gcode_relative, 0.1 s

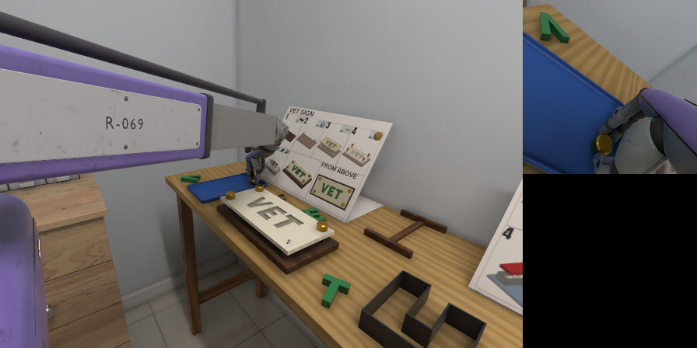R 737 495 21, 0 0 -100, 17 98 0, 21, tips 15 27 122, 25 63 123, 6 64 123, -9 31 78, -18 32 70. Base. Camera 186 -230 391, 59 73 -36, 78 -62 2

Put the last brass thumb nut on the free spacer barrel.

G91 G1 X0.0 Y0.0 Z0.0 A0.0 B0.0 C0.0 S21.1
M100 (middle) -0.1 -1.4 0.0
